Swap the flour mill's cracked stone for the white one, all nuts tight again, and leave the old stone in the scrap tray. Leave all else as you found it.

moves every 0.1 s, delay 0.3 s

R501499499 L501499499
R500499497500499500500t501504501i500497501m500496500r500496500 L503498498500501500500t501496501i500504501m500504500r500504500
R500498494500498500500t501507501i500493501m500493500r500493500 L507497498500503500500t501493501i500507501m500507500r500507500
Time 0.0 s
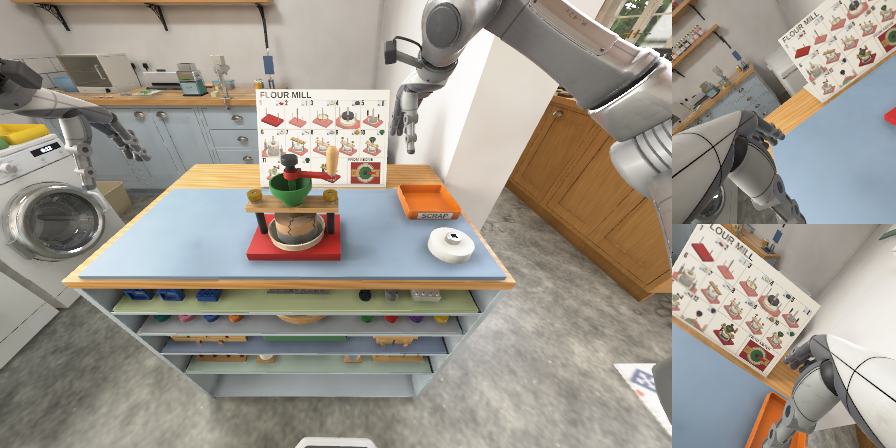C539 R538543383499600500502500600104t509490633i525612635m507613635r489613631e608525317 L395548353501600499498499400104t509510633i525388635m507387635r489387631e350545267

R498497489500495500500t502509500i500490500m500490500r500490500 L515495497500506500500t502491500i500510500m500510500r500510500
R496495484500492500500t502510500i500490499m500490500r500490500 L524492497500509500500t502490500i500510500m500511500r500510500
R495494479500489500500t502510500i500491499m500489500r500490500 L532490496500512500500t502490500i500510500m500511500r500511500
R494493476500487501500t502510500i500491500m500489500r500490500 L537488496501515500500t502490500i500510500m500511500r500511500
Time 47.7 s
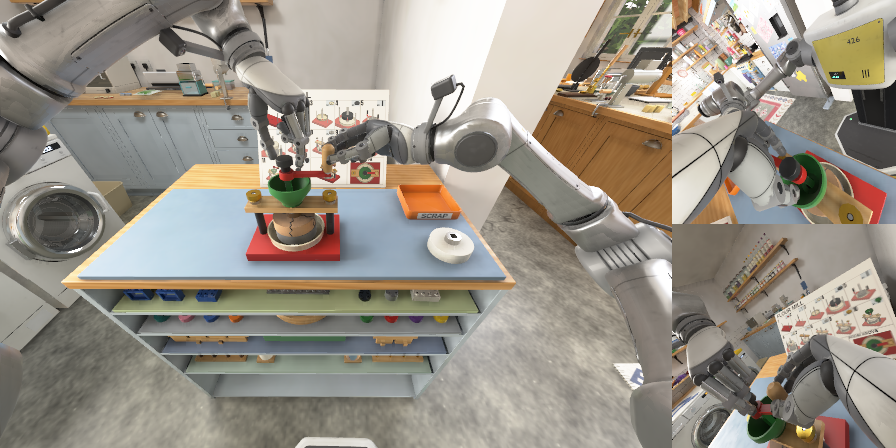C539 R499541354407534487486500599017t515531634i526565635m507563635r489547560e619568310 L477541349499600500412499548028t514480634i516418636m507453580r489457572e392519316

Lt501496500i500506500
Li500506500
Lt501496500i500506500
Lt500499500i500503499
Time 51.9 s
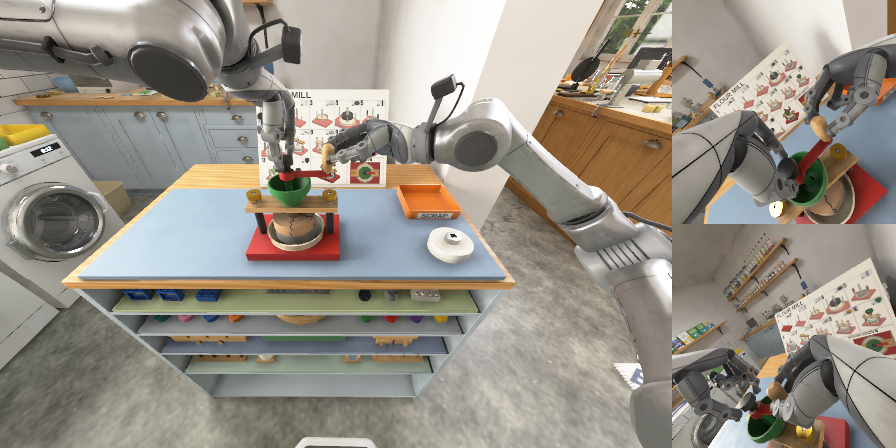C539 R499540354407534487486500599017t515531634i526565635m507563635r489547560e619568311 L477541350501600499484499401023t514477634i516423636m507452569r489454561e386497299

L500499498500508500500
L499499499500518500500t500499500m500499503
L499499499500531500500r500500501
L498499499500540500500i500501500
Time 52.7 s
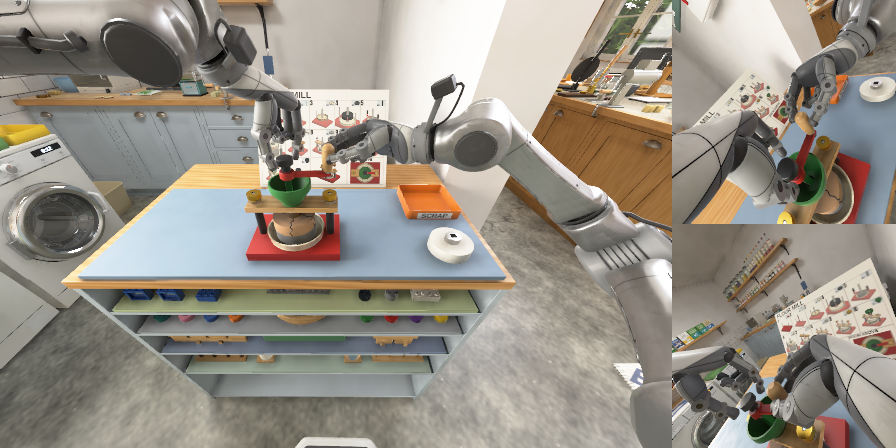C539 R499540354407534487486500599017t515531634i526565635m507563635r489547560e619568311 L477541349499600499434499425025t514478634i516421636m507453580r489456571e378505297

L500499500499545500500
L500500499499545500500
L501500499499545500500e524517531
L500499499499545500500
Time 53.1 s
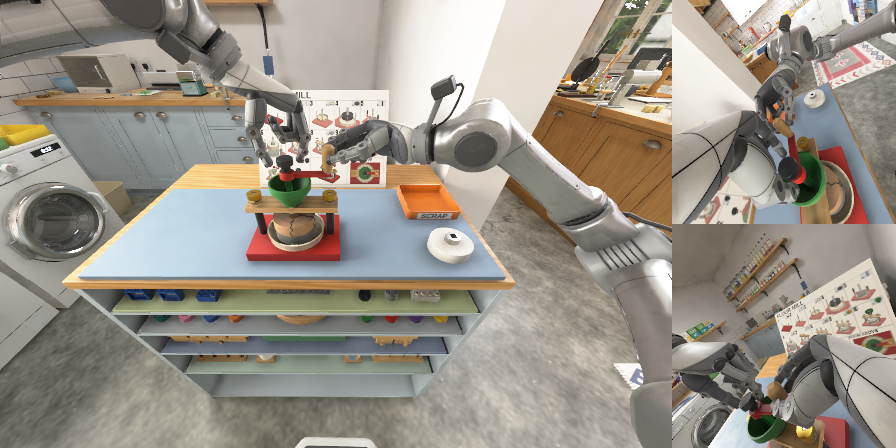C539 R499541354407534487486500599017t515531634i526565635m507563635r489547560e619568311 L476541350499600500402499479025t514478634i516421636m507453580r489456571e379512302

L501498499499545500500
L500500499499540500500
L500500499499529501500e527506519
L500500498499517501500
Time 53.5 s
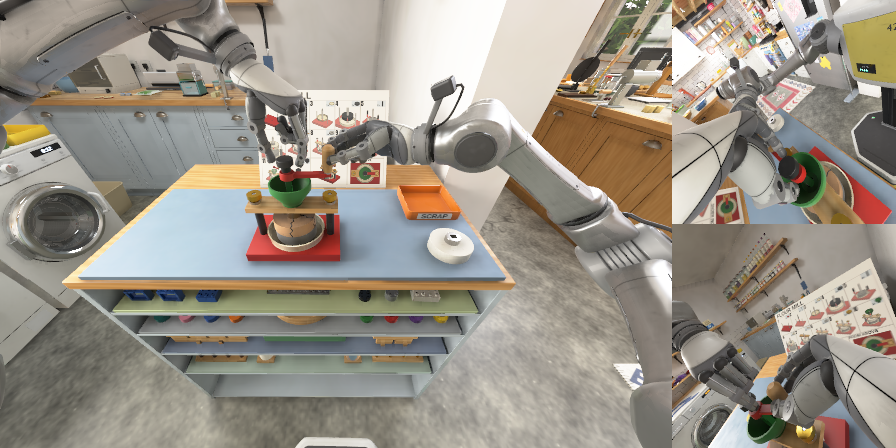C539 R499541354407534487486500599017t515531634i526565635m507563635r489547560e619568310 L476541350500600501409499541025t514478634i516421636m507453580r489456571e389519314

hold
Rt503512497
L499499499
hold
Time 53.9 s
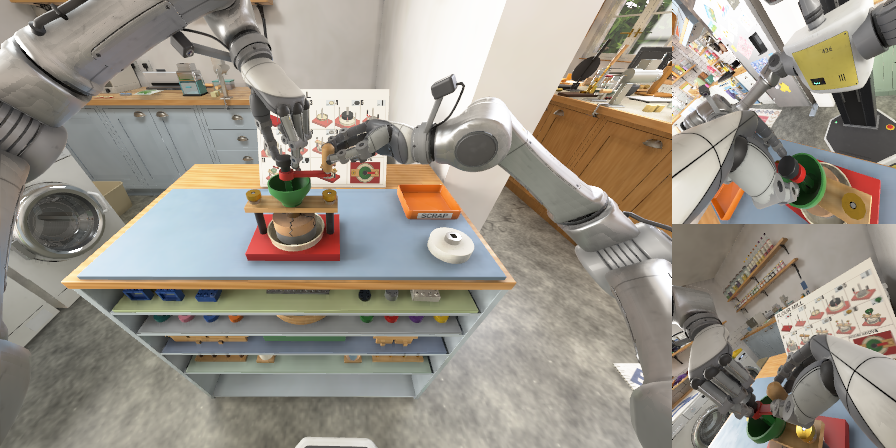C539 R499540354407534487486500599017t515531634i526565635m507563635r489547560e619568310 L477541349500600500425500566025t514478634i516421636m507453580r489456571e396520319

Lt501497500i500504500
Lt501495500i500506500
Rt503512497i499495498 Lt501495500
Rt504512497 Lt501495500i500506500
Rt504512497 Lt501496500i500506500
Rt504512497i499495499 Lt501496500i500501500
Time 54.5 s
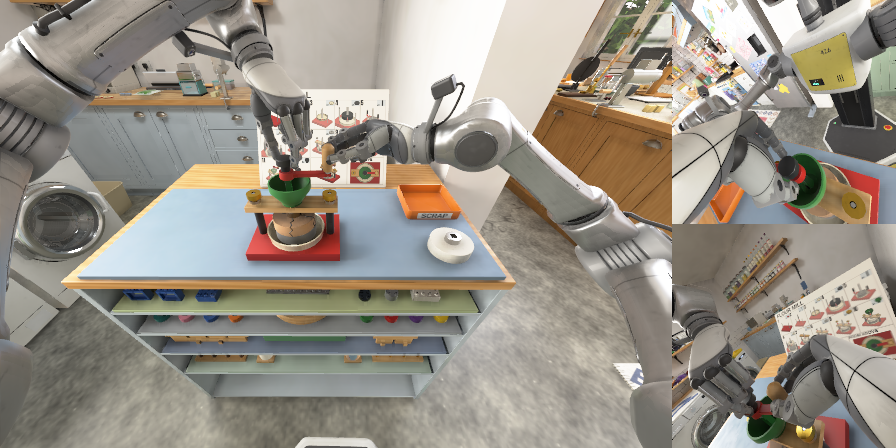C539 R499540354407534487486500599017t515531634i526565635m507563635r489547560e619568310 L476541349499600500424500565019t514474634i516425636m507453580r489456571e396520319

Rt504512497 Lt500498499i500504499
Rt504512497 Lt500494498i501509497m500500499r500500499
Rt504512497 Lt501490497i502513496m500500496r500500497
Rt504512497 Lt501489498i502513497
Rt504512497 Lt501489497m500500497r500500497
Rt504512497 Lt500489497m500500497r500500497
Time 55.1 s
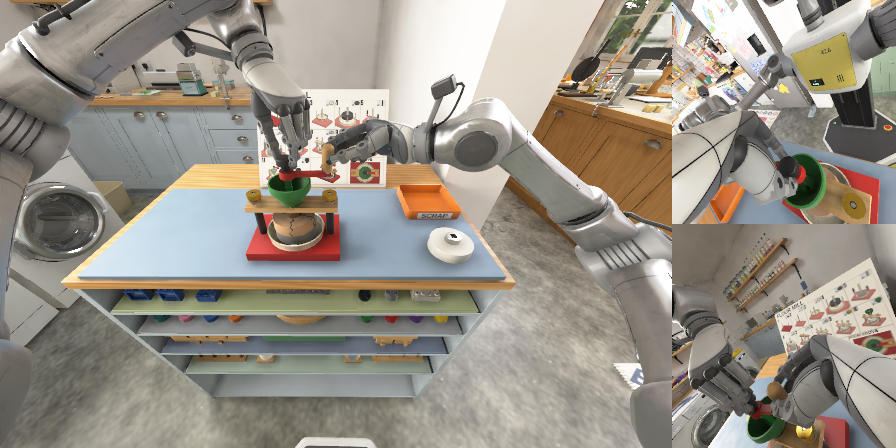C539 R499541354407534487486500599017t515531634i526565636m507563635r489547560e619568310 L477541349499600500424500565015t515471634i516428635m507453579r489456570e396520319

Rt504512497 Lt500489498m500500497r500500497
Rt504512497 Lt500489498m500500497r500500497
Rt504512497 Lt500489498m500500497r500499497
Rt504512497 L499499499501497500500t500489497m500500497r500499497
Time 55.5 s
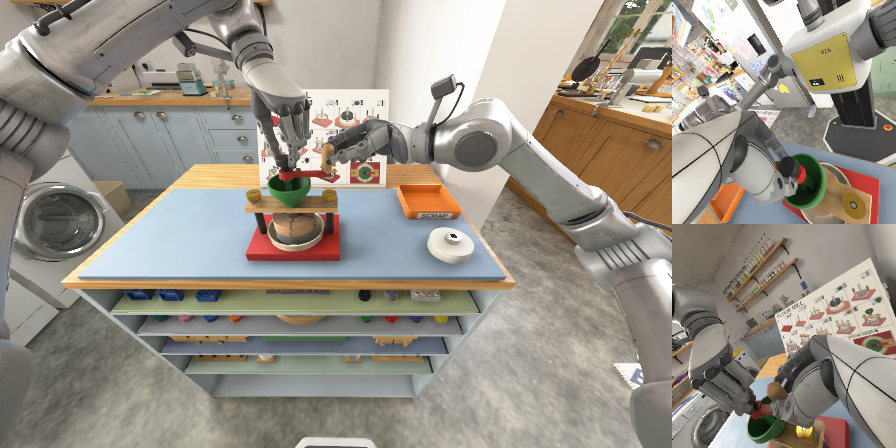C539 R499540354407534487486500599017t515531634i526565636m507563635r489547560e619568310 L477541349499600500424500565014t515471634i517429636m507453575r489456566e396520319

Rt504512497 L499499498501492500500t500489497m500500497r500499497
Rt504512497 L499499498500482500500t500489497m500500497r500499498
Rt504512497 L499499499500468500500t500489498m500499498
Rt504512497 L499499499500458500500t500489498m500499498r500498499e470488474
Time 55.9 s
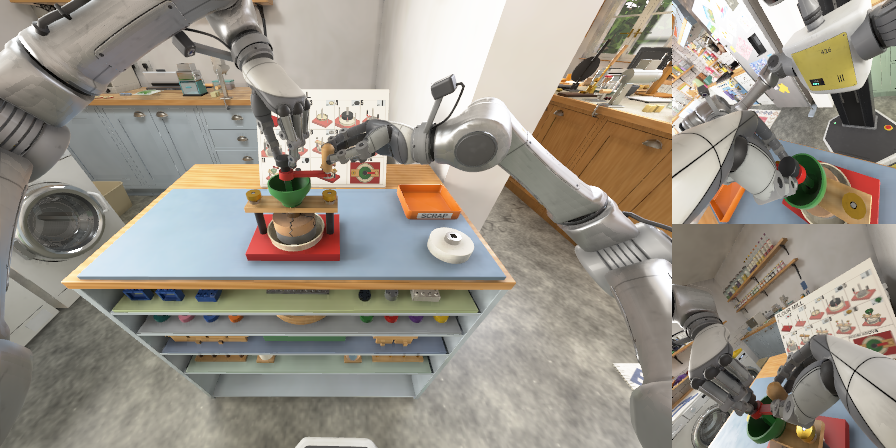C539 R499541354407533487486500599017t515531634i526565636m507563635r489547560e619568310 L477541349499600500423499563014t515471634i517429636m507453571r489455562e395519318

Rt504512497 L499499498501454500500t500489497
Rt504512497 L499499498501453499500t500489497
Rt504512497 L500499498501453499500t501489497
Rt504512497 L500499498501454499500t500489497e485480474
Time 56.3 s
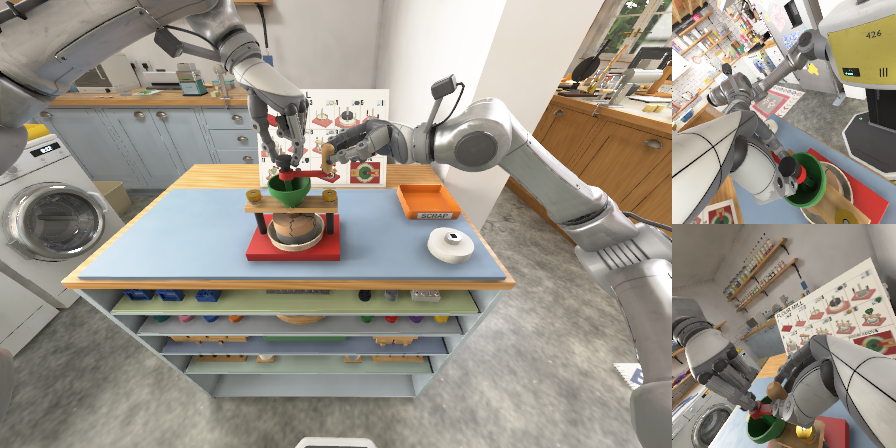C539 R499541354407534487486500599017t515531634i526565636m507563635r489547560e619568310 L477541350498600499402498522015t515471634i517429636m507452568r489454560e385515309

Rt504512497 L500498498501454499500t501489497
Rt504512497 L500498498501453499500t501488497i501511497
Rt504512497 L500499498501453500500t501488497
Rt504512497 L501498498501454500500t501488497
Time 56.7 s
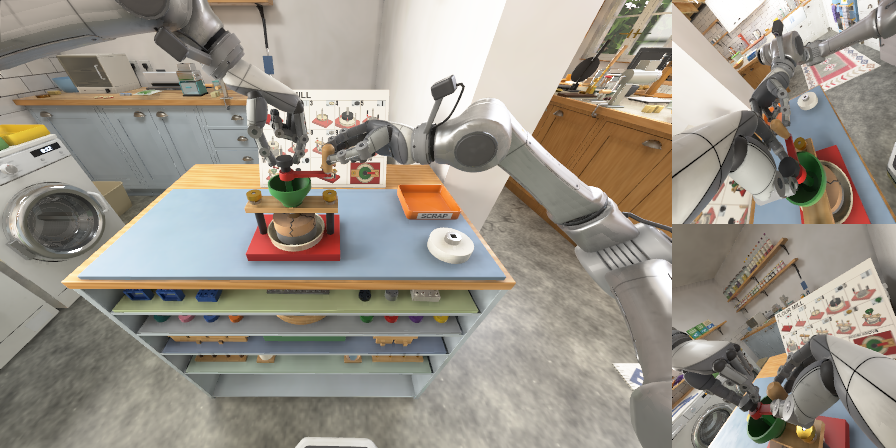C539 R499541354407534487486500599017t515531634i526565636m507563635r489547560e619568310 L477541350499600498410498457015t515471634i517429636m507452567r489453560e378507298

Rt504512497 L501498498501454500500t501488497e520479504
Rt504512497 L501498498501454500500t501488497
Rt504512497 L501498498501453501500t501488497
Rt504512497 L501498499501459501500t501488497
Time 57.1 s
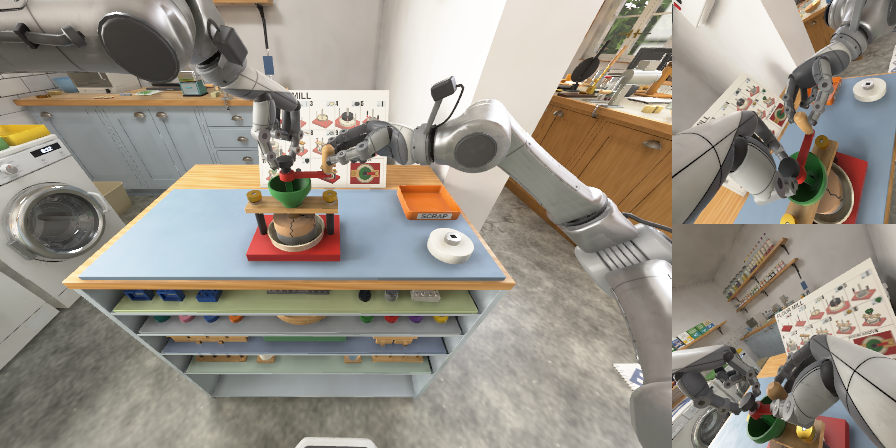C539 R499541354407534487486500599017t515531634i526565636m507563635r489547560e619568310 L476541350500600498455499411015t515471634i516429635m507452567r489453560e382500297

Rt504512497 L501498499501470501500t501488497e528482508
Rt504512497 L501498499500483501500t501488497
Rt504512497 L501498498500492501500t501488497
Rt504512497 Lt501488497
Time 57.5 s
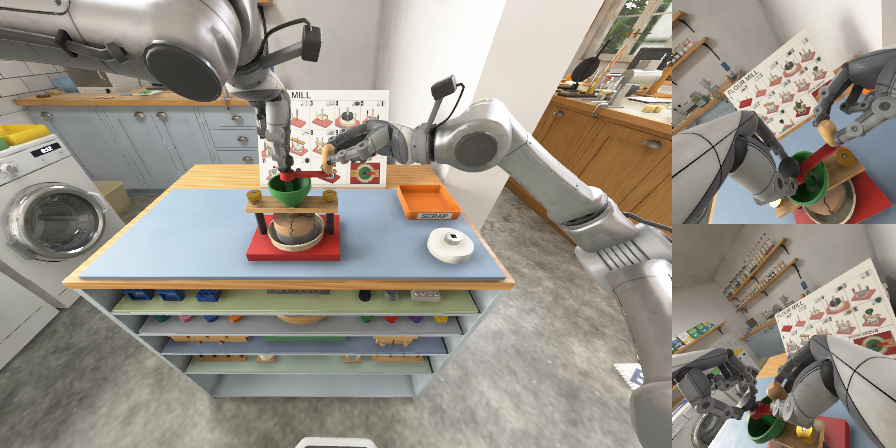C539 R499541354407533487486500599017t515531634i526565636m507563635r489547560e619568310 L476541350501600499514499401015t515471634i516429635m507452567r489453560e393491300

Rt504512497 L500498499t501488497
Rt504512497 Lt501488497
Rt504512497 Lt501488497
Rt504512497 Lt501488497
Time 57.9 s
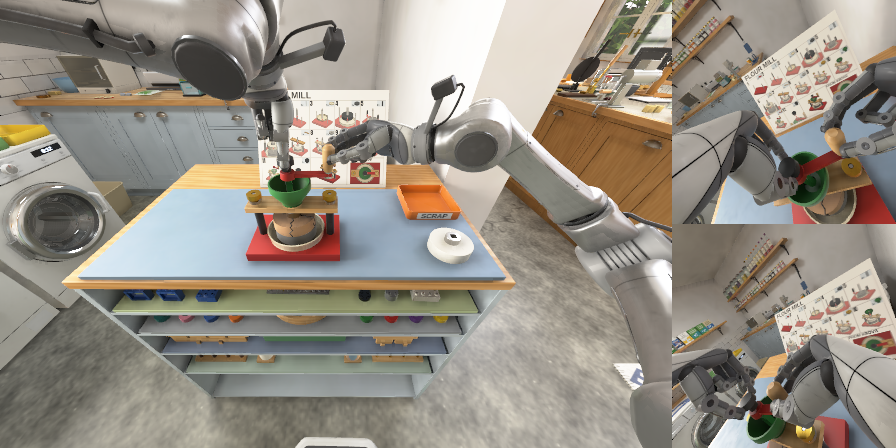C539 R499541354407534487486500599017t515531634i526565636m507563635r489547560e619568310 L476541350500600499525499403015t515471634i516429635m507452567r489453560e395490300

Rt504512497 Lt501488497
Rt504512497 Lt501488497
Rt504512497 L500499499t501488497
Rt504512497 Lt501488497
Rt504512497 Lt501488497
Rt504512497 Lt500488497
Rt504512497 Lt500492498i501507498
Rt504512497 Lt500498500i500502500
Rt504512497 Lt500501500i500499500
Rt504512497
Rt504512497 Lt500501500i500499500
Rt504512497 Li500499500
Rt504512497 Lt499503500i500496500
Rt504512497 Lt499505500i500493500m500501505r500502504
Rt504512497 Lm500501506r500503507
Rt504512497 Lt500502500m500500506r500503507
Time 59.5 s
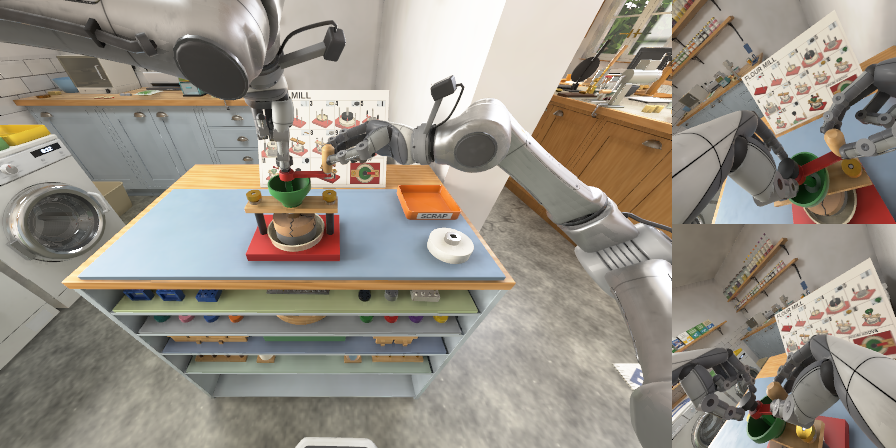C539 R499541354407534487486500599017t515531634i526565636m507563635r489547560e619568311 L476541350500600499525499403019t514474634i516426636m507452567r489453560e395490301

Rt504512497m499495498 Lm499500507r500501506
Rt504512497 Lm499500506r500500504
Rt504512497 L499499498500502500500i500501500m500500505r500500503
Rt504512497m500495498 L500499499500508500500m500500502
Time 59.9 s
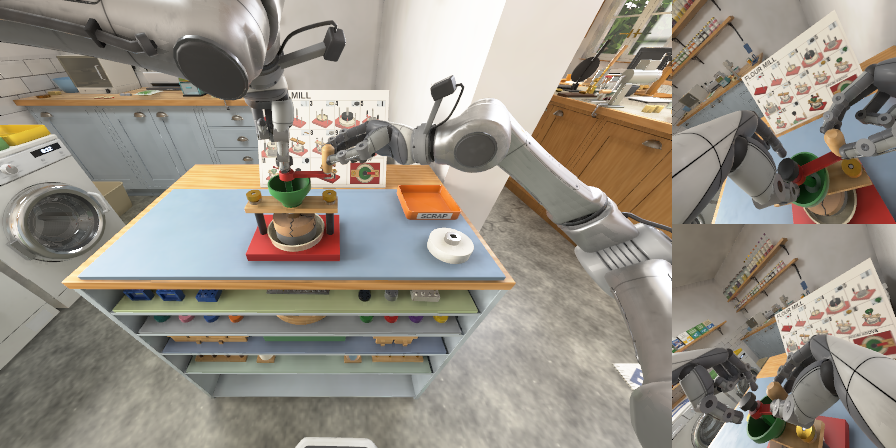C539 R499541354407534487486500599017t515531634i526565636m506563635r489547560e619568311 L476541350500600499525499403026t514478634i516420636m507453575r489457568e395490301

Rt504512497 L500498499500516500500m500500501
Rt504512497i499494498 L500499499500529499500m500500501
Rt504512497 L499499499500540499500
Rt504512497 L498500499500546499500e468524490
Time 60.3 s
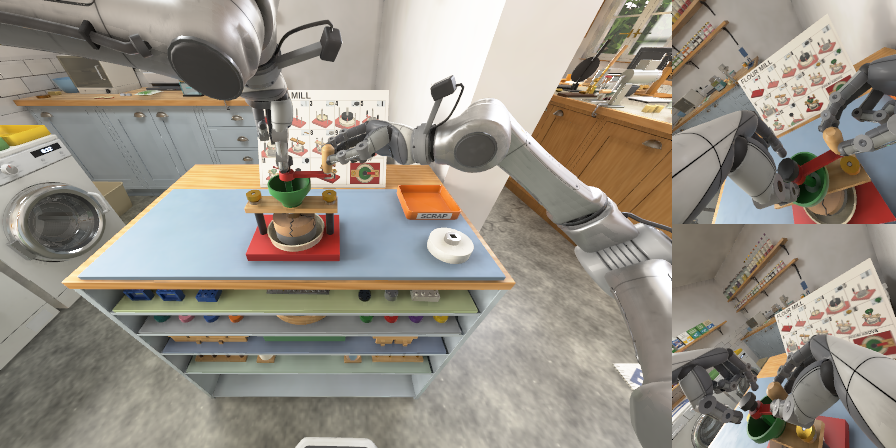C539 R499541354407533487486500599017t515531634i526565636m506563635r489547560e619568311 L477541350500600499513499401025t514478634i516421636m507453579r489456571e393491300

Rt504512497 L499499499500547499500
Rt504512497 L500499499500546499500
Rt504512497 L500499499500546499500
Rt504512497 L499499499500546499500
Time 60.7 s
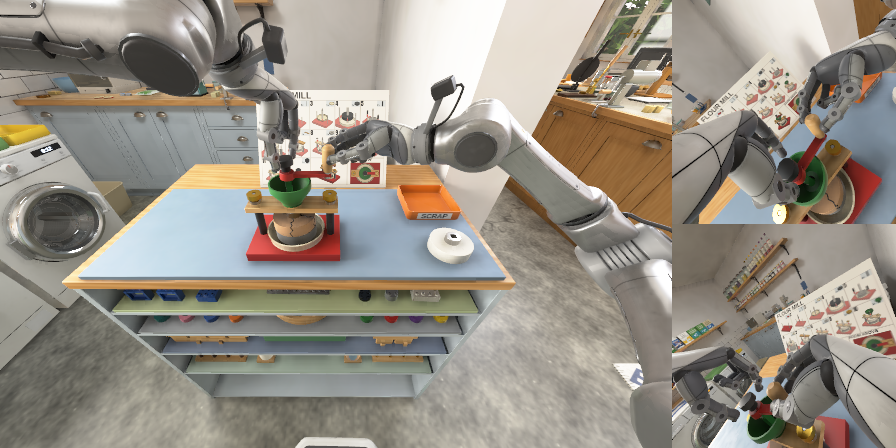C539 R499541354407534487486500599017t515531634i526565635m506563635r489547560e620568311 L477541350499600499454498411025t514478634i516421636m507453580r489456571e381500297

Rt504512497 L499499499500546499500
Rt504512497 L500499499499546499500
Rt504512497 L500499499499547499500e515519526
Rt504512497 L500499499499547499500
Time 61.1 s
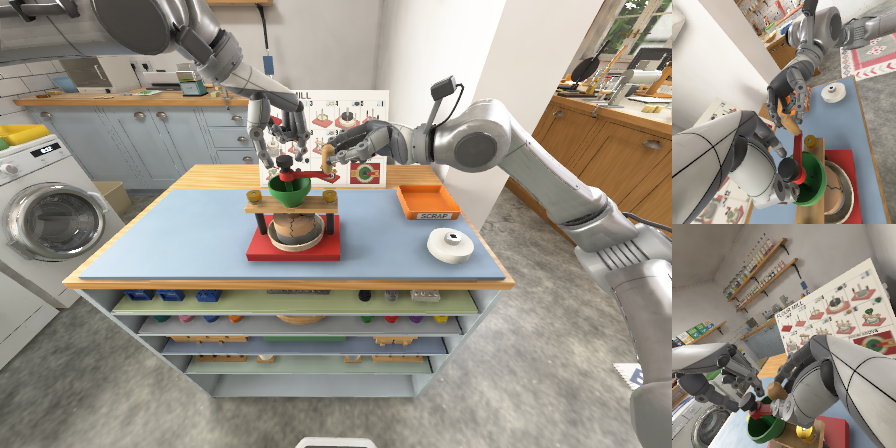C539 R499541354407534487486500599017t515531634i526565635m506563635r489547560e619568311 L477541350499600500410499457025t514478634i516421636m507453580r489456571e378508299

Rt504512497 L501499499499546500500
Rt504512497 L501500499499547501500e534515534
Rt504512497 L501500499499543501500
Rt504512497 L500499498499532500500
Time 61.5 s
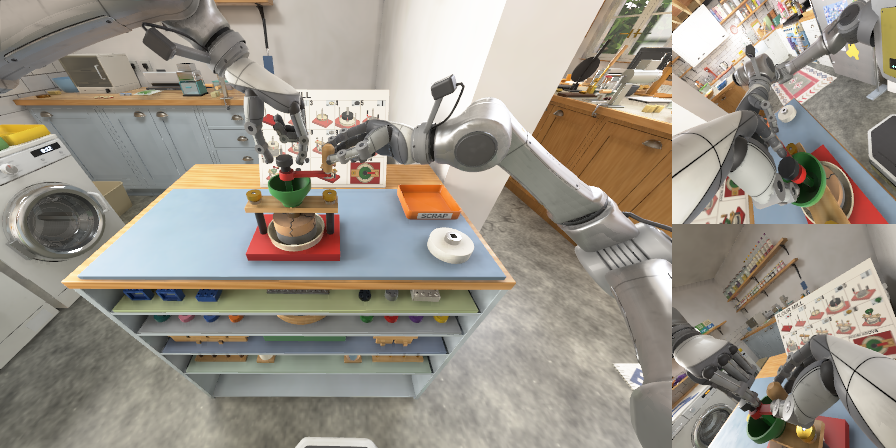C539 R499541354407534487486500599017t515531634i526565635m506563635r489547560e619568311 L476541349500600501402499522025t514478634i516421636m507453580r489456571e385516310

Rt504512497 L500499498499520501500
Rt504512497 L500499498499509501500
Rt504512497
Rt504512497
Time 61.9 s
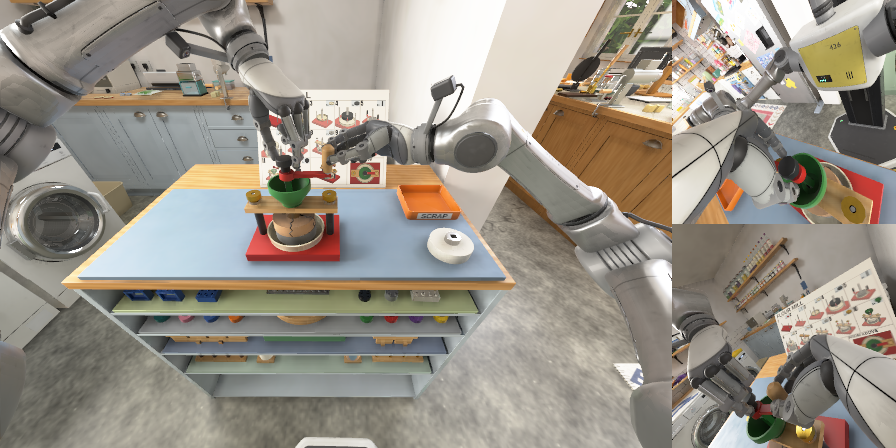C539 R499541354407534487486500599017t515531634i526565635m506563635r489547560e619568310 L476541349500600500423500563025t514478634i516421636m507453580r489456571e395519318

Rt504512497 L499499499
Rt504512497 Lt500497500i500504500
Rt504512497 Lt501494500i500507500
Rt504512497
Rt504512497 Lt501495500i500507500
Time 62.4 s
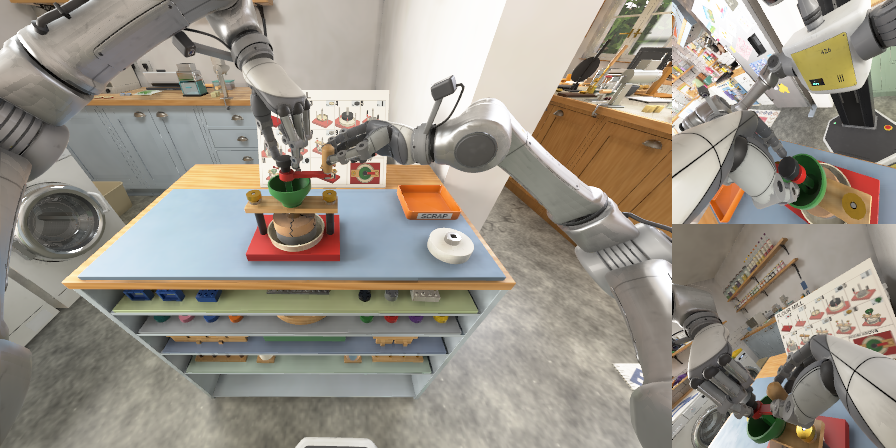C539 R499541354407534487486500599017t515531634i526565635m506563635r489547560e619568310 L477541349499600500424500565024t514478634i516422636m507453580r489456571e396519319

Rt504512497 Lt501495500i501507500
Rt504512497 Lt501495500i500502499
Rt503512497 Lt500497499i500506498
Rt503512497 Lt500493498i501510497m500500497r500500498
Lt501489496i502515496r500500497
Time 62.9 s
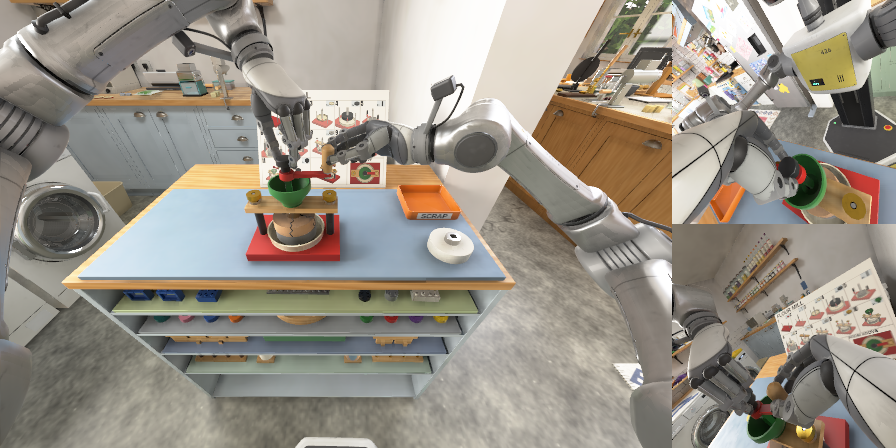C539 R499541354407534487486500599017t515531634i526565635m506563635r489547560e619568310 L477541349499600500424500565015t515471635i516427636m507453580r489456571e396519319

Lt501488497m500500496r500500497
Lt501489497m500500497r500500497
Lt501489498i502513497m500500497r500500497
Lt501489498m500500497r500500497
Lt501489498m500500497r500499497
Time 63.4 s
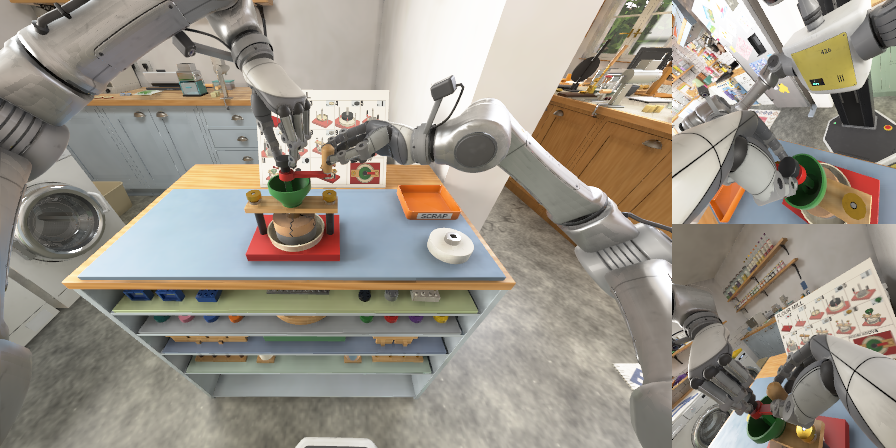C539 R499541354407534487486500599017t515531634i526565635m506563635r489547560e619568310 L477541349499600500424500565014t515471634i516429636m507453576r489456567e396519319

Lt501489497m500500497r500499497
L499499499501499500500t501489497m500500497r500499497
L499499499501493500500t501489497m500500497
L499499498500484500500t501489497m500500497r500499498
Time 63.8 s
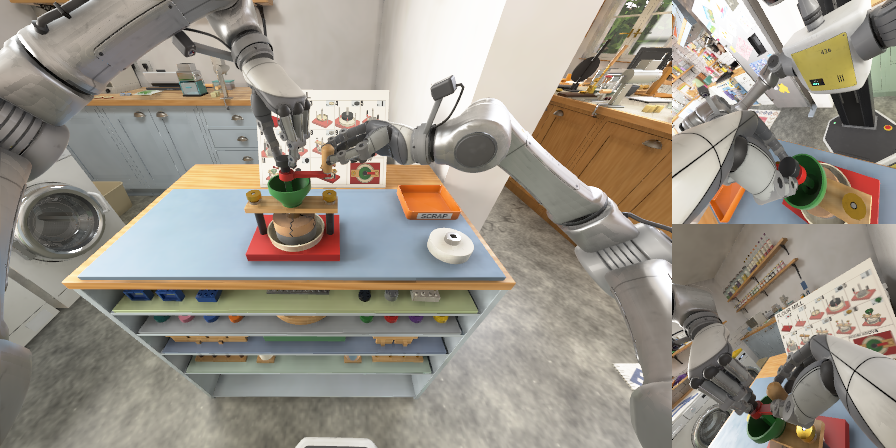C539 R499541354407534487486500599017t515531634i526565635m506563635r489547560e619568310 L477541349499600500424500565014t515471634i516429636m507453572r489456563e396519319

L499499498500470500500t501489497m500499498e477492482
L499499499500459500500t501489497m500499498r500499499
L499499499501454500500t501488497
L499499498501454499500t501488497e473484469
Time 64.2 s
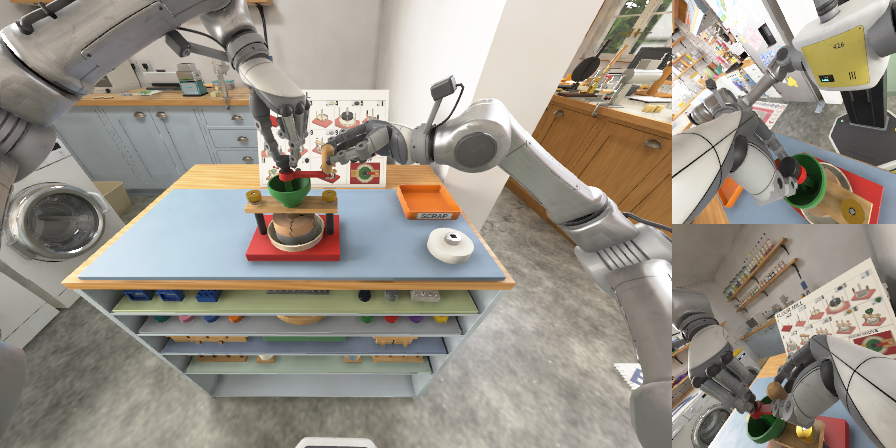C539 R499541354407533487486500599017t515531634i526565635m506563635r489547560e619568310 L477541349498600499412499547014t515471634i516429636m507452569r489454561e391518315

L499499498501454499500t501488497
L499498498501453499500t501488497
L500498498501453499500t501488497
L500499498501454499500t501488497
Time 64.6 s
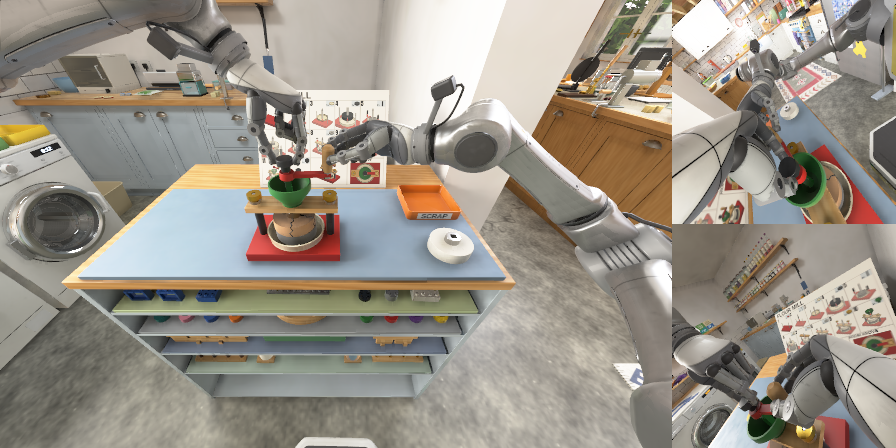C539 R499541354407534487486500599017t515531634i526565635m506563635r489547560e619568310 L477541350498600499401498484015t515471634i516429636m507452568r489454560e380511303

L501499498501454500500t501488497e505479490
L501499498501454500500t501488497
L501499498501453500500t501488498
L501499498501454500500t501488498
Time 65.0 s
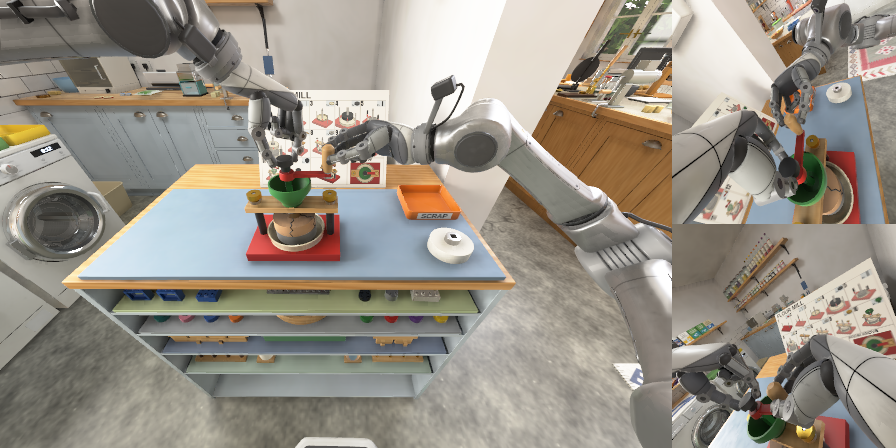C539 R499541354407534487486500599017t515531634i526565635m506563635r489547560e620568310 L476541350500600498432498427015t515471634i516430636m507452568r489454560e378503296

L501498498501453501500t501488497e533475511
L501498498501457501500t501488497
L501498498500468501500t501487497
L501498499500480501500t501488497
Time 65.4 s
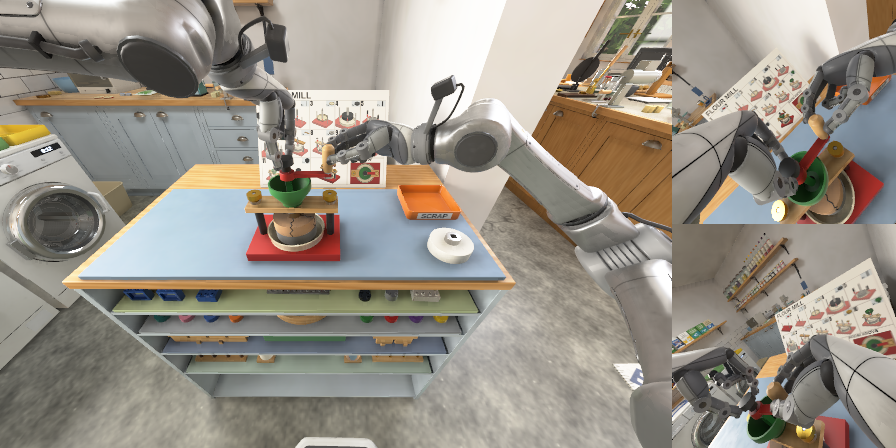C539 R499541354407534487486500599017t515531634i526565635m506563635r489547560e620568310 L476541350501600499492499400015t515472634i516430636m507452568r489454560e387494297

Lt501488497
Lt501488497
Lt501488497
Lt501488497
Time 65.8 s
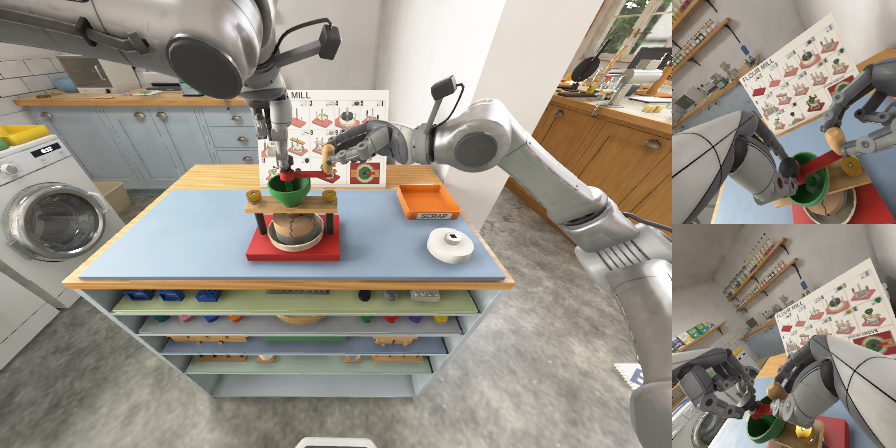C539 R499541354407533487486500599017t515531634i526565635m506563635r489547560e619568310 L476541350501600499524499403015t515472634i516430636m507452567r489454560e395489300

Lt501488497
Lt501488497
Lt501488497
Lt501488497
Lt500492498i501508498
Lt500498500i500502500
Lt500501500i500499500
hold
Lt500501500i500499500
Li500499500
Lt499503500i500496500
